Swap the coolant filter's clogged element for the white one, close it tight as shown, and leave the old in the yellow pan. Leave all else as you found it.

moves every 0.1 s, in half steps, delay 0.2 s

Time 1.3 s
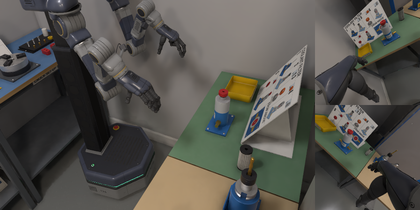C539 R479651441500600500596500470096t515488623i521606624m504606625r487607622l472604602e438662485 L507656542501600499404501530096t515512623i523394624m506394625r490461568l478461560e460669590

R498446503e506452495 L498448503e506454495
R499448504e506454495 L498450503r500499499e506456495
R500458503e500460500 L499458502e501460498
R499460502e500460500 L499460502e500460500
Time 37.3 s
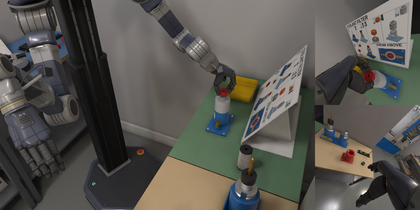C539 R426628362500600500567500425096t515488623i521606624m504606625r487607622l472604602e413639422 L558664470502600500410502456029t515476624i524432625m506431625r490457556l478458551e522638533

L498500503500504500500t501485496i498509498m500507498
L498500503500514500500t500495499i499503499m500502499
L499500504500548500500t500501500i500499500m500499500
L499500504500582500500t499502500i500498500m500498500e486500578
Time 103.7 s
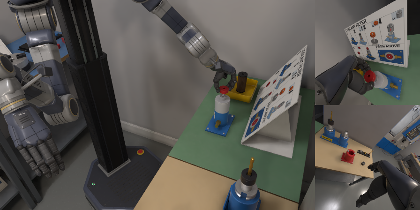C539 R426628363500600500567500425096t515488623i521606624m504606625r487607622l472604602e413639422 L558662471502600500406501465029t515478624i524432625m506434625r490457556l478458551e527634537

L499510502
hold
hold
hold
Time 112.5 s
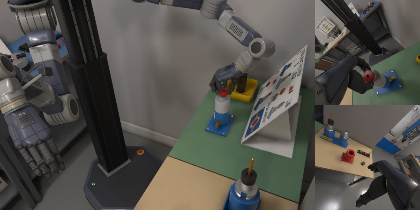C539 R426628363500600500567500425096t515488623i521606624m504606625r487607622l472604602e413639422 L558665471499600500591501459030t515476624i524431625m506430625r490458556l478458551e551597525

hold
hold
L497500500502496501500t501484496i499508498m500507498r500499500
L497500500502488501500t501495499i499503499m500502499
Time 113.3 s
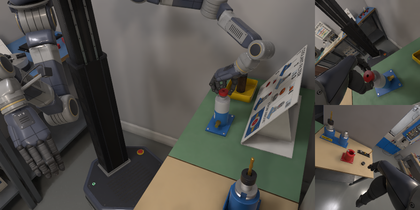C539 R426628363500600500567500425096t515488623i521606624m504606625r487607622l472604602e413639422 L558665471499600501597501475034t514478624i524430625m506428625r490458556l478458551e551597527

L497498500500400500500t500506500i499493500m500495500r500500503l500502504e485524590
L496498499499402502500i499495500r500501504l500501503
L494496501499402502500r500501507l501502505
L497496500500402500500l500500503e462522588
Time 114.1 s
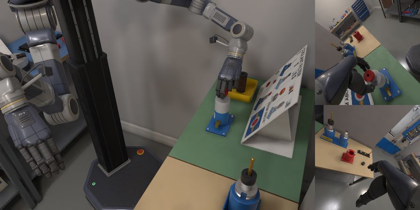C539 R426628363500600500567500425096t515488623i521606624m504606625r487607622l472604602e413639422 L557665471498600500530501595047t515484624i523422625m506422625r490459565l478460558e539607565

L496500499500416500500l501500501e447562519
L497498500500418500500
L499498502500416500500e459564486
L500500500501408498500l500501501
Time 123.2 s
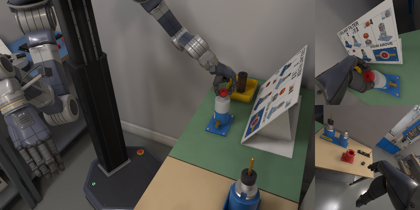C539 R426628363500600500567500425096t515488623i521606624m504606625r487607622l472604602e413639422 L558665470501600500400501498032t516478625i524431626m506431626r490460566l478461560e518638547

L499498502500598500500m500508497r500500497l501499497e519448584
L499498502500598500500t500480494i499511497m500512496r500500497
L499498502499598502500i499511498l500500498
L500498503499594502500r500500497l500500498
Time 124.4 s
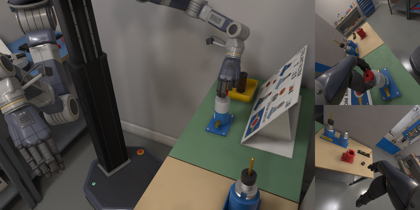C539 R426628363500600500567500425096t515488623i521606624m504606625r487607622l472604602e413639422 L557666471499600499555501584030t516475624i524431625m506430625r490458557l478459552e541610557

L497498500502600501500
L496498499502598501500e527464399
L496498499500598500500
L497498500500600500500
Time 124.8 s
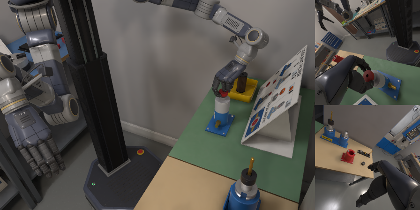C539 R426628363500600500567500425096t515488623i521606624m504606625r487607622l472604602e413639422 L557666472498600500597502523030t515476624i524431625m506430625r490458556l478458551e549603537

L496498499500600500500e504474415
L496498499503576500500
L496498499503536500500
hold
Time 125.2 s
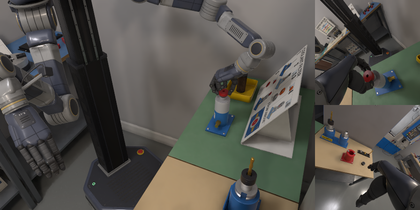C539 R426628363500600500567500425096t515488623i521606624m504606625r487607622l472604602e413639422 L558666471499600501587502451030t516476624i524431625m506431625r490458556l478458551e551597521

hold
L494498501500496500500t500484496i499506499m500507498
L494498501500488500500t500494499i500502499m500503499
L494500501500454500500t500501500i500499500m500499500
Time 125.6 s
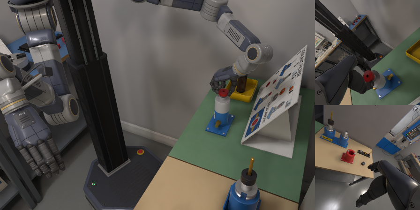C539 R426628363500600500567500425096t515488623i521606624m504606625r487607622l472604602e413639422 L558666471499600502583502444030t516476624i524431625m506431625r490458556l478458551e551597520

L494500501500418500500t500502500i500498500m500498500e500516552
L496498502500404500500t500502500i500496500m500497500
L498498503500402500500t501503500i500495500m500495500
L499498502500400500500t501505500i500494500m500494500r500501502l501502502e481532589
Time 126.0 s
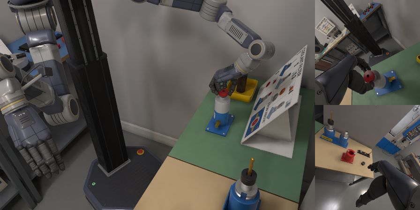C539 R426628363500600500567500425096t515488623i521606624m504606625r487607622l472604602e413639422 L557666471498600501599502484035t515479625i524430625m506429625r490458556l478458551e550601531

L499498502500400500500r500502506l500501503
L499500502498402499500t500502500i500497500r500500505l500501504e465530591
L498500499498402499500r500501503l500501503
L497498500500402500500t499500500r500500502l500500502e455524581
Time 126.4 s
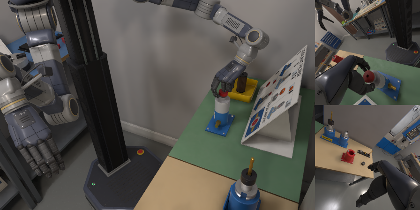C539 R426628363500600500567500425096t515488623i521606624m504606625r487607622l472604602e413639422 L557666471498600501587501549045t516484625i524424625m506423625r490459559l478459553e546606546

L498498503500404500500r500500502l501502503
L499498502498408499500r500500502l501501503
L497498500498412499500r500500502e455526539
L496498499500414500500r500500502l500500502e453542521
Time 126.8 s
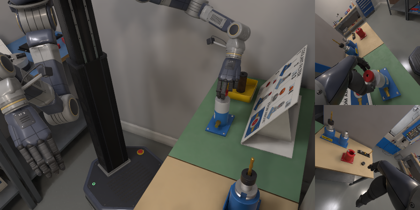C539 R426628363500600500567500425096t515488623i521606624m504606625r487607622l472604602e413639422 L557666471499600499522501598047t515484625i524422625m506423625r490459563l478461557e534612567

L497500500500416500500l500500501
L497500500500412500500
L499498502500406500500
L502498501501402498500
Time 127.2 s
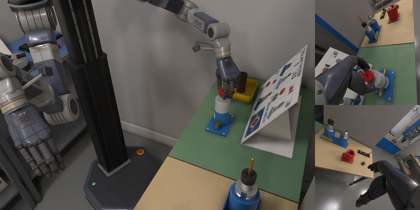C539 R426628363500600500567500425096t515488623i521606624m504606625r487607622l472604602e413639422 L557666471500600498458501591047t515484625i524422625m506423625r490459566l479461560e524623569

L502500501503402500500
L499500502503402500500
L498502503503400500500e504532405
L497502505502400501500
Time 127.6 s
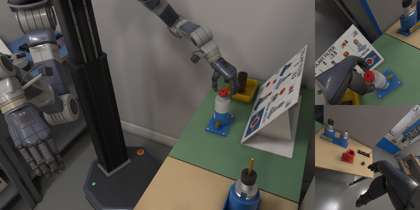C539 R426628363500600500567500425096t515488623i521606624m504606625r487607622l472604602e413639422 L557665470501600497412502547047t515484625i524422625m506423625r490459566l479461560e517635558

L497502505503400502500e523502401
L495502504504420501500
L496502502503460500500
L498502503
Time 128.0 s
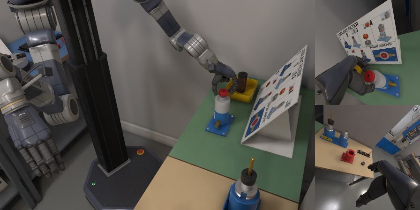C539 R426628363500600500567500425096t515488623i521606624m504606625r487607622l472604602e413639422 L558665470502600499406501465047t515484625i524422625m506423625r490459566l479461560e520639534

hold
hold
hold
L499500502502504501500t500496500i500503500m500503500
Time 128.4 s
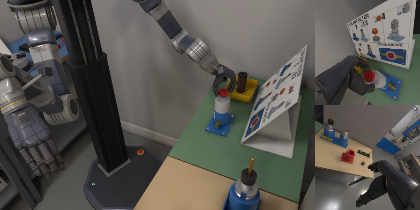C539 R426628363500600500567500425096t515488623i521606624m504606625r487607622l472604602e413639422 L558665471502600499410502456047t515484625i524422625m506423625r490459566l479461560e520639533

L499498502502514501500t500488500i500511500m500512500
L499498502500546500500t500488500i500511500m500512500e493502541
L499500502500580500500t500492500m500507500
L498500503500596500500t500493498i499501499m500501498r500500499l500500499e481496589
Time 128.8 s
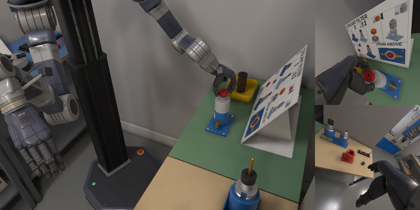C539 R426628363500600500567500425096t515488623i521606624m504606625r487607622l472604602e413639422 L558665470501600500406501465033t515477625i524429625m506430626r490459566l479461560e519639537

L496502502499598502500t501484495i499505498m500505497r500500497l501500497
L499502502499598502500t501479493i498509497m500508496e501468589
L500500500498598499500t500482495m500509497r500500497l501499497
L499498502498598499500t501480495i499511498m500511497r500500497l501499497e536432574
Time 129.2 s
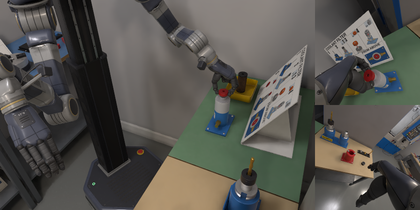C539 R426628363500600500567500425096t515488623i521606624m504606625r487607622l472604602e413639422 L557666471501600500404501527031t516475624i524429625m506430625r490459564l479461558e516638552

L497498500499598502500
L497500500499594502500r500500497l500500498
L497500500499590502500
L497498500499590502500t501480494r499499497l500500498
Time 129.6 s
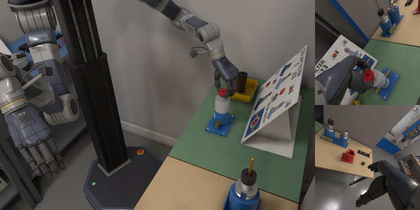C539 R426628363500600500567500425096t515488623i521606624m504606625r487607622l472604602e413639422 L557666471500600499456501590030t515475624i524430625m506430625r490459560l480460554e526620570

L497498500499590502500
L497498500499592502500
L497498500500596500500r500499498l500499499
L497498500498598499500
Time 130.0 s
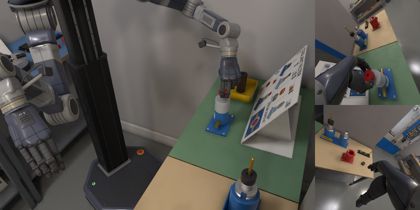C539 R426628363500600500567500425096t515488623i521606624m504606625r487607622l472604602e413639422 L557666471499600499523501597029t515475624i524430625m506430625r490459557l479460552e536612564

L496500502500600500500
L496500502500600500500r500499499l500499499e544464406
L496500502500598500500
L496500502500598500500
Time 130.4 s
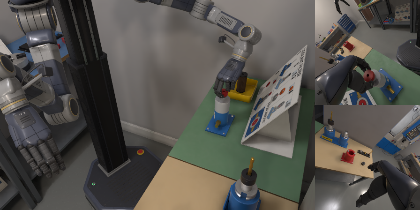C539 R426628363500600500567500425096t515488623i521606624m504606625r487607622l472604602e413639422 L557666471498600500578502563030t515475624i524430625m506431625r490458556l478459551e544609551

L498500503500598500500e516470404
L498502503501598498500
L498502503501598498500e503472423
L498500503500572500500
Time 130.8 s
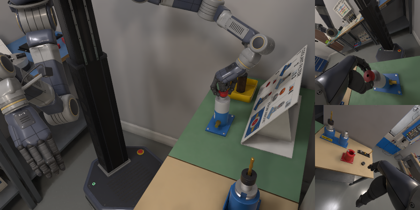C539 R426628363500600500567500425096t515488623i521606624m504606625r487607622l472604602e413639422 L557666471498600500600502492030t514476624i524431625m506431625r490457555l478458550e550602531

L499500504500532500500
hold
hold
Li498509498m500509497
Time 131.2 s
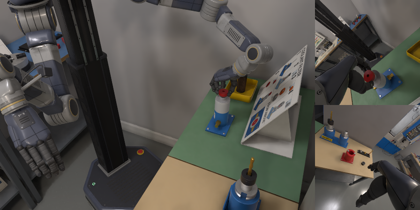C539 R426628363500600500567500425096t515488623i521606624m504606625r487607622l472604602e413639422 L558666471498600501583502444030t515476624i524431625m506431625r490457555l478458550e550598520

L498500503501496498500t501490498i499504499m500504499
L498502503501486498500t500501500i501500500m500500501
L498502503500450500500t500502500i500498500m500498500
L499502504498412499500t501502500i500497500m500497500e500524556
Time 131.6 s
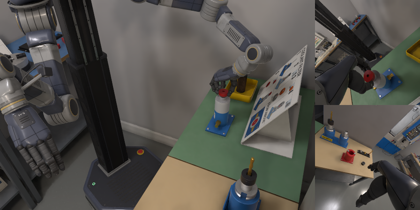C539 R426628363500600500567500425096t515488623i521606624m504606625r487607622l472604602e413639422 L558666471499600502584502446031t514477624i524431625m506431625r490457555l478458550e550598521

L500500503498396499500t501503500i500496500m500496499
L499498502499394502500t501506500i500494500m500494500r500502502l500501502e488526590
L497498500499394502500t500505500m500495500r500501504l500501503
L499496502500394500500i499497500r500502507l501502506
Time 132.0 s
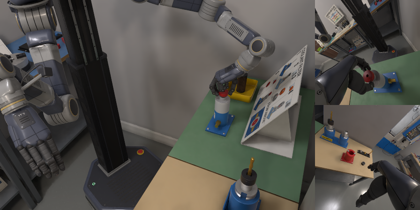C539 R426628363500600500567500425096t515488623i521606624m504606625r487607622l472604602e413639422 L557666471499600501600501507038t514480624i525427625m506427625r490457555l478458551e549603537

L499496502498394499500l500500504e458534598
L497498500498394499500m500499500l500500502
L497498500498396499500r500500502l500500502e451524580
L500498500498400499500t501500500r500500502
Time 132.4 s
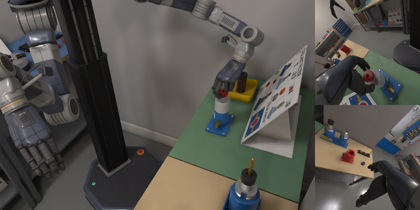C539 R426628363500600500567500425096t515488623i521606624m504606625r487607622l472604602e413639422 L557666471498600500564501577046t514484624i524423625m506423625r490460562l478460556e540611558

L499498502500406500500r500500502e446540545
L497498500500410500500r500500502l501500501
L498498499498412499500e453546511
L497498500500412500500l500500501
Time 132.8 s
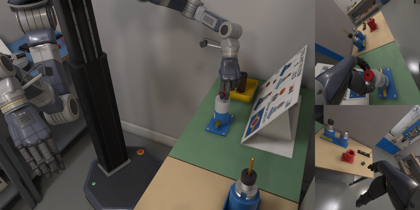C539 R426628363500600500567500425096t515488623i521606624m504606625r487607622l472604602e413639422 L557666471499600499494501600047t515485624i524423625m506422625r490460565l478460558e529618569

L499498502500406500500l500501501
L499498502501400498500
L500498500501396498500
L500500500503394500500
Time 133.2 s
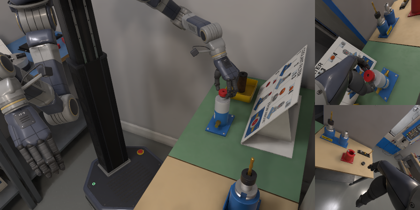C539 R426628363500600500567500425096t515488623i521606624m504606625r487607622l472604602e413639422 L557666471500600498438501578047t515485624i524423625m506422625r490460566l478461559e521628567

L496502502503394500500e501532401
L498502503503396500500
L498502503503408500500e525500410
L495502504502448501500
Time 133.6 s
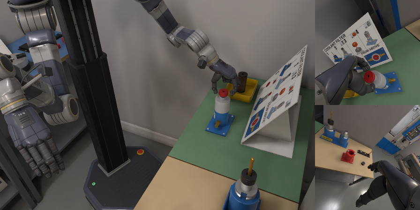C539 R426628363500600500567500425096t515488623i521606624m504606625r487607622l472604602e413639422 L558665470502600498400502500047t515485624i524423625m506422625r490460566l479461559e517640542

L498500503502484501500
L498500503
hold
Lt500494500i500505500m500506500
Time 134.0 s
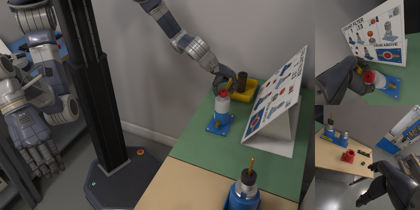C539 R426628363500600500567500425096t515488623i521606624m504606625r487607622l472604602e413639422 L558665470502600499406501467047t515485624i524423625m506422625r490460566l479461559e519640536

L499500502500504500500t500488500i500511500m500512500
L499500502500520500500t500488500i500512500m500512500
L498500503500558500500t500494500i500505500m500505500e486502554
L498500503500592500500t500491498i499503499m500504498
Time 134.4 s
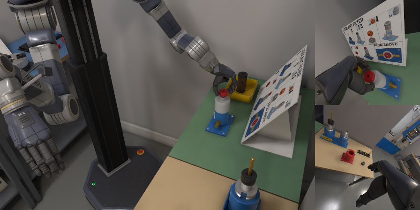C539 R426628363500600500567500425096t515488623i521606624m504606625r487607622l472604602e413639422 L558666470502600499404501470033t515478625i524430625m506430626r490460566l479461559e518640538

L498500503500604500500t501476493i499509497m500511495r500500497l500499498e483486593
L496500502500604500500t502464486i498517494m499517492l501500497
L498500503500604500500t502464485i498518494m499519492r500500497l501499497e522446587
L496500502499604502500t502464485i497520494m499520492r500500497l501499498
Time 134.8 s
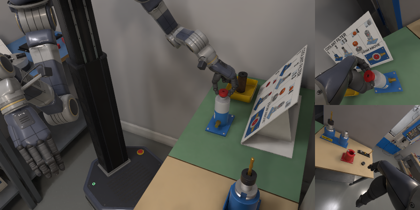C539 R426628363500600500567500425096t515488623i521606624m504606625r487607622l472604602e413639422 L557666470501600499407501537030t517476624i524431625m506431625r490460564l478461558e515637557

L498500503499600502500r500500497l500500498
L498500503499594502500r500500497l500500498
L498502503499590502500t501465486r500500497l500500498
L498502503499590502500
